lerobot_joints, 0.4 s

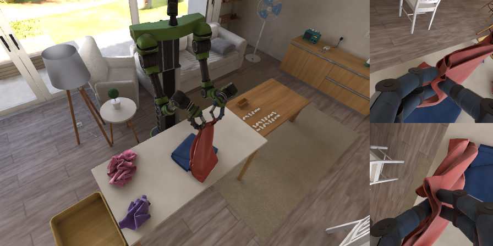R joints 0 31 118 32 -86 156, 662 -160 1206, 43 22 -88, -67 -57 -47, 0, tips 0 -2 144, 12 14 145, -12 14 146. L joints -4 24 113 68 -92 87, 638 -14 1182, 61 -51 -61, -44 -85 27, 0, tips 0 16 143, 12 0 145, -12 2 145. Torso joints 656. Base. Camera 1282 -689 2140, -56 36 -75, 50 87 5
{"right_j1.pos": 0.2, "right_j2.pos": 31.1, "right_j3.pos": 118.0, "right_j4.pos": 32.1, "right_j5.pos": -86.0, "right_j6.pos": 156.1, "right_grip.pos": 0, "right_thumb_x.pos": 0.0, "right_thumb_y.pos": -1.6, "right_thumb_z.pos": 143.7, "right_index_x.pos": 11.5, "right_index_y.pos": 14.1, "right_index_z.pos": 145.0, "right_middle_x.pos": -11.5, "right_middle_y.pos": 13.7, "right_middle_z.pos": 145.7, "left_j1.pos": -4.5, "left_j2.pos": 24.2, "left_j3.pos": 112.5, "left_j4.pos": 68.0, "left_j5.pos": -91.7, "left_j6.pos": 87.4, "left_grip.pos": 0, "left_thumb_x.pos": 0.0, "left_thumb_y.pos": 15.9, "left_thumb_z.pos": 143.4, "left_index_x.pos": 11.5, "left_index_y.pos": -0.2, "left_index_z.pos": 145.2, "left_middle_x.pos": -11.5, "left_middle_y.pos": 1.6, "left_middle_z.pos": 145.5, "t1.pos": 656.3, "forward.pos": 0.0, "left.pos": 0.0, "turn_left.pos": 0.0}

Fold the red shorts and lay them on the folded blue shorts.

{"right_j1.pos": 1.0, "right_j2.pos": 27.2, "right_j3.pos": 123.4, "right_j4.pos": 32.8, "right_j5.pos": -89.3, "right_j6.pos": 156.8, "right_grip.pos": 0, "right_thumb_x.pos": 0.0, "right_thumb_y.pos": 25.3, "right_thumb_z.pos": 123.6, "right_index_x.pos": 11.5, "right_index_y.pos": -8.6, "right_index_z.pos": 134.4, "right_middle_x.pos": -11.5, "right_middle_y.pos": -10.1, "right_middle_z.pos": 134.2, "left_j1.pos": -5.6, "left_j2.pos": 18.7, "left_j3.pos": 118.2, "left_j4.pos": 67.2, "left_j5.pos": -91.1, "left_j6.pos": 88.0, "left_grip.pos": 0, "left_thumb_x.pos": 0.0, "left_thumb_y.pos": -13.1, "left_thumb_z.pos": 127.1, "left_index_x.pos": 11.5, "left_index_y.pos": 21.5, "left_index_z.pos": 131.6, "left_middle_x.pos": -11.5, "left_middle_y.pos": 24.7, "left_middle_z.pos": 130.3, "t1.pos": 656.4, "forward.pos": -0.1, "left.pos": 0.1, "turn_left.pos": 0.0}
